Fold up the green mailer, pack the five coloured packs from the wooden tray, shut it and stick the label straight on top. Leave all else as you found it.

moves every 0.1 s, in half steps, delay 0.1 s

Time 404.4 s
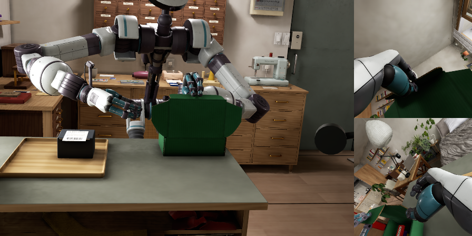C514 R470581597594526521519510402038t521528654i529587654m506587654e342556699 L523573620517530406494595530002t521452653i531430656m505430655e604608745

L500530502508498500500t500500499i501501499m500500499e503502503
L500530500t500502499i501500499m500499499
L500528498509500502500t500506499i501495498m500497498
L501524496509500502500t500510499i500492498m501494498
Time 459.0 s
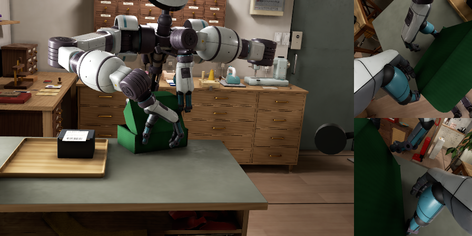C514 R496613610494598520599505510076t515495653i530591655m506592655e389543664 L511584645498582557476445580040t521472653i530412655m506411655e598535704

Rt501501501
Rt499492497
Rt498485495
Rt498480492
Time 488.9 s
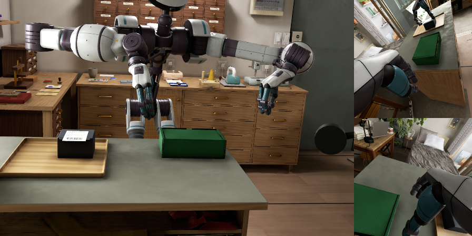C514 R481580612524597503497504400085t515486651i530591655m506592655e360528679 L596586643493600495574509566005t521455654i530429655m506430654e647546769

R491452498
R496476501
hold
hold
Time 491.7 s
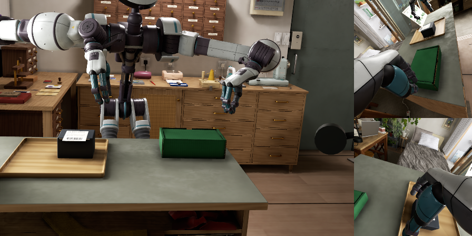C514 R441574604524597503498504400085t515486651i530591655m506592655e320525672 L556586636493600495574509567005t521455654i530430655m506430654e607546762

B498476500
B498481500
B498486500
B499492500
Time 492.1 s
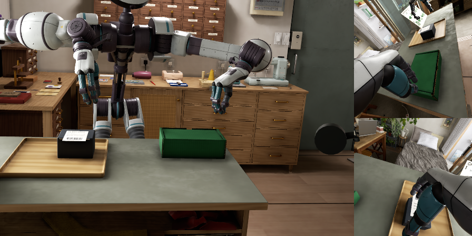C514 R432574602524597503498504400085t515486651i530591655m506592655e312525670 L548586634493600495574508567005t521455654i530430655m506430654e599546761

hold
hold
hold
hold
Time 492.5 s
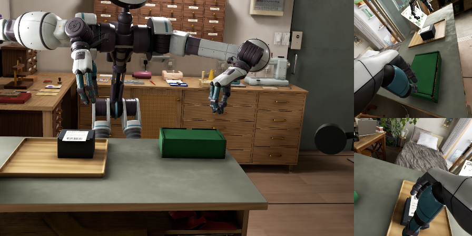C514 R432574602524597503498504400085t515486651i530591655m506592655e311525670 L548586634493600495574509567005t521455654i530430655m506430654e598546760

hold
hold
hold
hold
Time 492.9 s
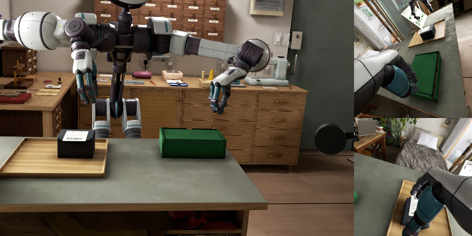C514 R432574602524597503498504400085t515486651i530591655m506592655e311525670 L548586634493600495574509567005t521455654i530430655m506430654e598546760

hold
hold
R502500498
R504500491498498498500
R507500484497498495500
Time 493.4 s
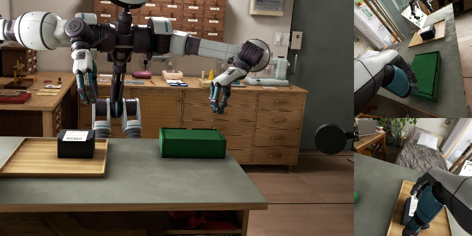C514 R432574602524597503498504400085t515486651i530591655m506592655e311526670 L548586634493600495574509567005t521455654i530430655m506430654e598546760

R509502478496498493500e500498500
R510500471494496491500e500500500
R513500465492496490500e500502500
R514502458491494488500e503508497
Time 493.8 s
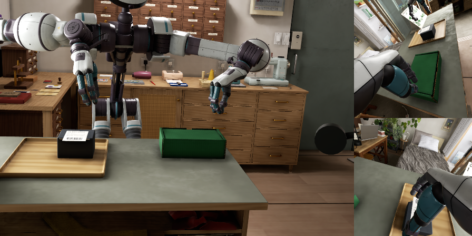C514 R435574597529596500500500400085t515486651i530591655m506592655e311526669 L548586634493600495574509567005t521455654i530430655m506430654e598546760

R516498452489494486500e503502497
R515502448487492486500e503504497
R518494441484492483500e505500497
R516498441484490483500e503506497
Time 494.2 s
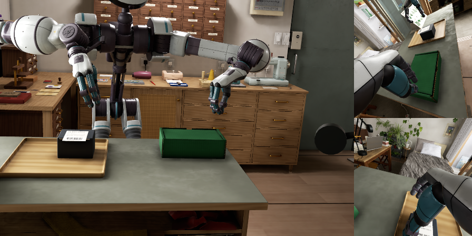C514 R438573586538592495505492400085t515486651i530591655m506592655e313526669 L548586634493600495574509567005t521455654i530430655m506430654e598546760

R513498438482490481500e502512498
R510494434480488482500e503510497
R508496435478488482500e503506497
R507492437476486483500e503508497
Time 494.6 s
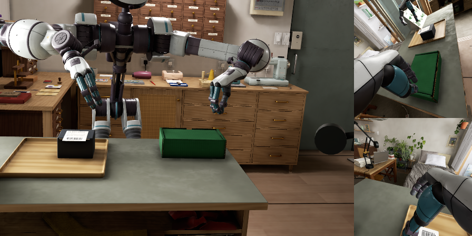C514 R442572573549586487512479403085t515486651i530591655m506592655e314527668 L548586634493600495574509567005t521455654i530430655m506430654e598546760

R503496440474484483500e507510494
R500492441474482483500e503514497
R495494446472482484500e507512494
R489496451472480485500
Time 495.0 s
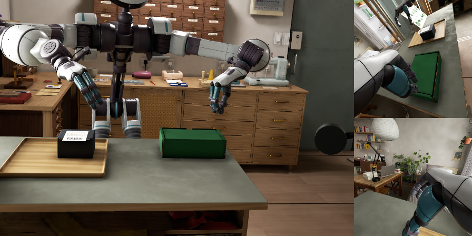C514 R443570560560577479520461410085t515486651i530591655m506592655e315528666 L548586634493600495574509567005t521455654i530430655m506430654e598546760

R487494458471478488500
R484496465471478488500
R480502474471476490500
R475506479472476492500e507518494
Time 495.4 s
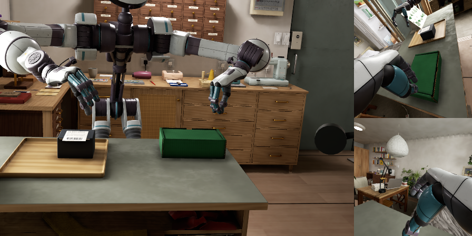C514 R440568552569567475529442424085t515486651i530591655m506592655e317529665 L548586634493600495574509567005t521455654i530430655m506430654e598546760

R472504485472474492500e505520497
R471512496474472493500
R468510503474472495500
R463514510477472497500
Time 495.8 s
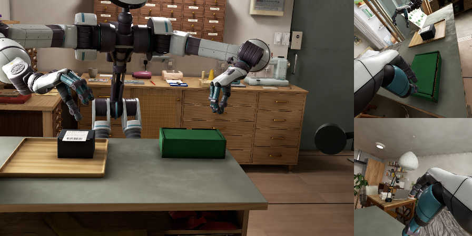C514 R435569550577559476538427443085t515486651i530591655m506592655e318532664 L548586634493600495574509567005t521455654i530430655m506430654e598546760

R460516515479472498500
R459520519479470498500e513502493
R458522523482470500500
R457522528482470502500
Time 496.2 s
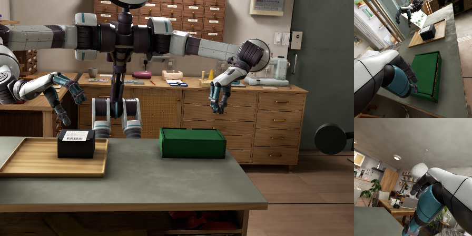C514 R427572554582555482547419465085t515486651i530591655m506592655e320534664 L548586634493600495574509567005t521455654i530430655m506430654e598546760

R455524530486472501500
R455522530488472501500
R455520530488474503500e510504492
R455520530489474504500e511500494
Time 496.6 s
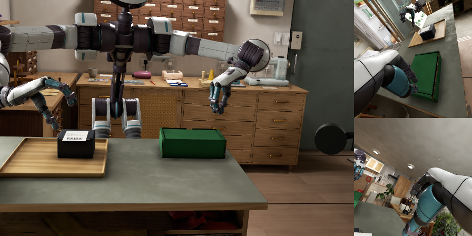C514 R418576561584554492553417484085t515486651i530591655m506592655e321536663 L548586634493600495574509567005t521455654i530430655m506430654e598546760

R457520530491476504500e511500494
R459516529495478503500e509502494
R463514526497480503500e509500496
R466512524497482503500
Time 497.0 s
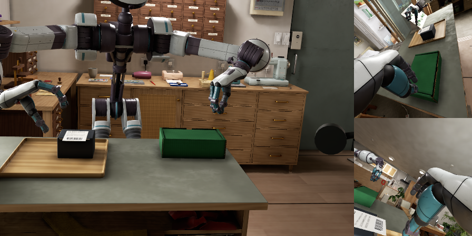C514 R409580567583556502556417497085t515486651i530591655m506592655e322536662 L548586634493600495574509567005t521455654i530430655m506430654e598546760

R472510520496484501500
R475512518496486501500
R480508512498490502500
R486504509500492502500
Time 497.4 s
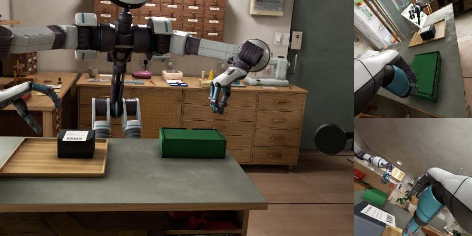C514 R403583572582557508557418506085t515486651i530591655m506592655e323537662 L548586634493600495574509567005t521455654i530430655m506430654e598546760

R491502506
hold
hold
hold
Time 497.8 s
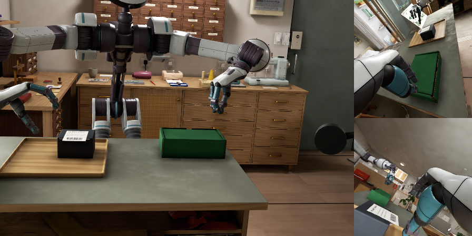C514 R401583573581557511557418507085t515486651i530591655m506592655e323537662 L548586634493600495574509567005t521455654i530430655m506430654e598546760

Ri500501500
Rt501500500i499508501m500492496
R500500502498500500500t503500501i496520502m500478481
Rt505500501i493527500m501465458
R500500500t506501501i493526498m502471451
Ri495519496m502486460
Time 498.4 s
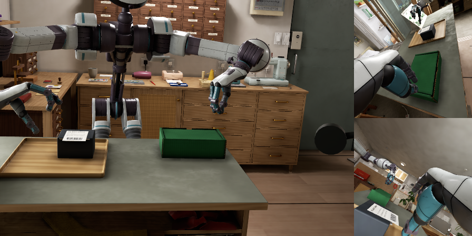C514 R401583573581558510557418508082t518485651i525615656m507561624e323537662 L548586634493600495574509567005t521455654i530430655m506430654e598546760

Rm501497483
Rm501499493
Rm500500496
R500502500t500507501i500498500
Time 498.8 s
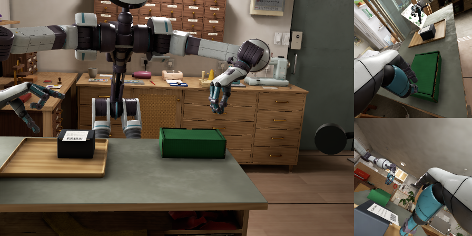C514 R401583573581558510557418508084t522487652i521629653m509554596e323537662 L548586634493600495574509567005t521455654i530430655m506430654e598546760

R498510500502500498500t500510501i500495501
R498520500t500512501i500492502
R498528500501500496500t500511500i500491501
R498530500501500494500t499511500i500489501
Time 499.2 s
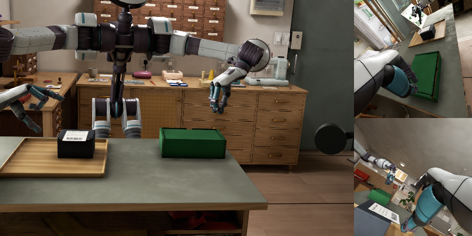C514 R401586573582557511556418507070t522498653i521623654m508554593e324540662 L548586634493600495574509567005t521455654i530430655m506430654e598546760

R498534500501500494500t499511500i500489500
R498534498501500494500t500511500i500490500
R500536498501500494500t500512500i500490500
R500536498501500494500t500511500i500489500e523526491
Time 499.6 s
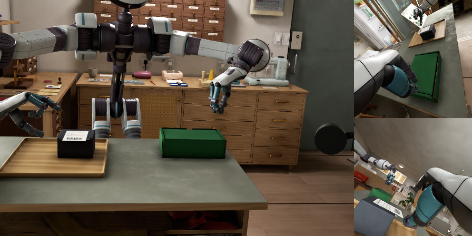C514 R400592573584553511552415507050t521511653i521609655m508554593e327547661 L548586634493600495574509567005t521455654i530430655m506430654e598546760

R502534498501500494500t500510500i500489500
R504530499501500494500t500509500i500489500
R509530502501500494500t500508500i500489500
R511526504501500496500t500508500i501489500
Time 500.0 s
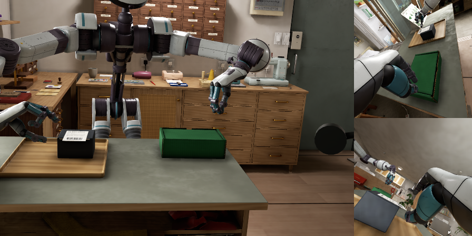C514 R401599573587549511548413507031t521524653i521595655m508554593e331552659 L548586634493600495574509567005t521455654i530430655m506430654e598546760

R511526504501500496500t500501500i500496500
R515520501t501509498i502489498m500500498
R517518503t500499500i500498500m500501500
R519512502500502498500t500502500i500496500m500500501
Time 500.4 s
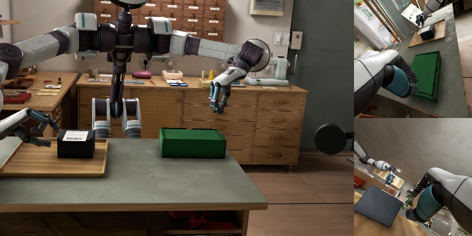C514 R404604573588546512546411506018t522531652i523585654m508554592e334556659 L548586634493600495574509567005t521455654i530430655m506430654e598546760

R515508503t500501501
R511504502t501510498i502490498m500500499
Rt500499500i500501500m500500499
Rt499500500i500501500m500501500
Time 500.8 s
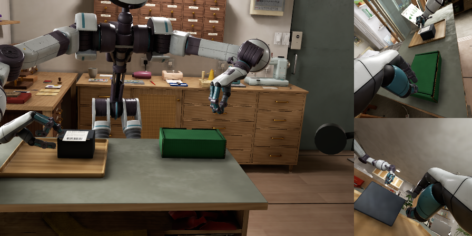C514 R406605574588546511545411506011t522535652i524580654m508554592e334556659 L548586634493600495574509567005t521455654i530430655m506430654e598546760

Rt500507499i500494499m500500499
Rt500498501i500502501m500500499
Rt500498501i499502501m500500501
Ri499505501
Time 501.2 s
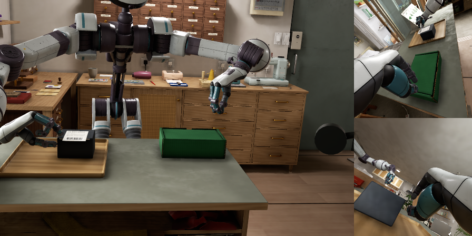C514 R407605574588546511545411506011t522536653i523580654m508554591e334556659 L548586634493600495574509567005t521455654i530430655m506430654e598546760

Rt500499500
R498500500
hold
hold
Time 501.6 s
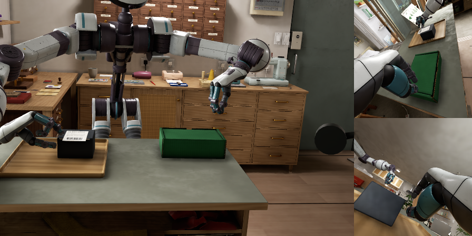C514 R406605574588546511545411506015t521533653i523583655m508555593e334556659 L548586634493600495574509567005t521455654i530430655m506430654e598546760

hold
R513502501
R526504505
R534504505
R532502505
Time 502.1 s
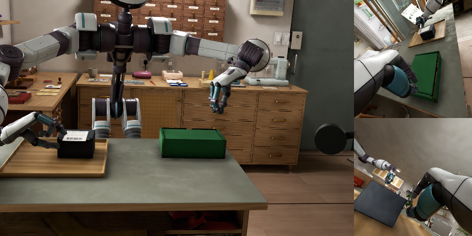C514 R410606574588546511545411506015t521533653i523583655m508555593e334556659 L548586634493600495574509567005t521455654i530430655m506430654e598546760

R529502504500498500500
R525502503
R516502501
hold
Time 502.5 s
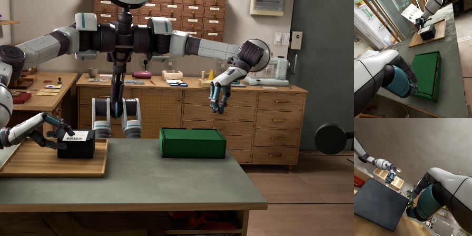C514 R416606575588546512545411506015t521533653i523583655m508555593e336557658 L548586634493600495574509567005t521455654i530430655m506430654e598546760

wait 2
Rt500503500i500497500
Rt500505500i501495500
hold
Rt500504500i501495500
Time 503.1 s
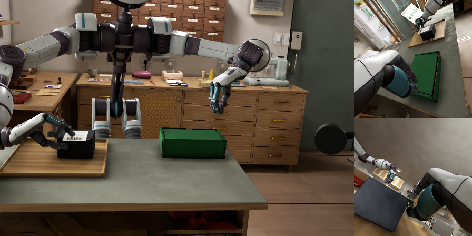C514 R416606575588546512545411506011t522536653i523580655m508555593e336557658 L548586634493600495574509567005t521455654i530430655m506430654e598546760

Rt500504500i500495500
Ri500495500
Rt500504500i501495500
Rt500504500i501495500
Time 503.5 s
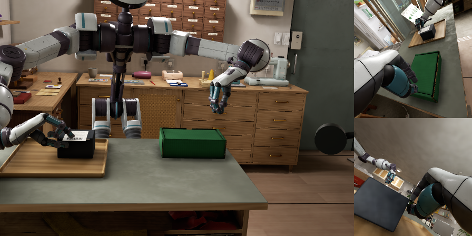C514 R415606575588546512545411506003t522540653i524574655m508555593e336557658 L548586634493600495574509567005t521455654i530430655m506430654e598546760

Rt500504500i501495500
Rt499504500i500495500
Rt500504500i500498500
Rt500504500i500500499
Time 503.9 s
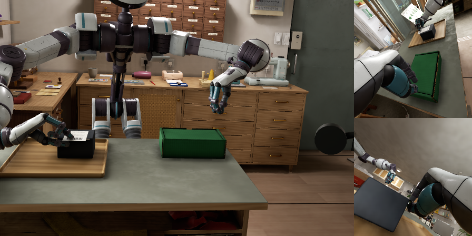C514 R415606575588546512545411506000t521545653i524570655m508555593e336557658 L548586634493600495574509567005t521455654i530430655m506430654e598546760

Rt500504500
Rt500504500i500501500
Rt500501500i500498500
Rt500504498i501493498m500500498
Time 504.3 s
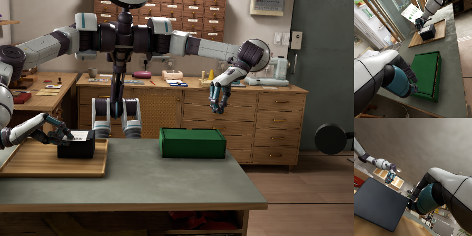C514 R416606575588546512545411506000t522550653i524571655m508555593e336557658 L548586634493600495574509567005t521455654i530430655m506430654e598546760

Rt501508496i502489496m500499496
Rt501509496i502489496
R498496500m500500496
R496490501m500500496
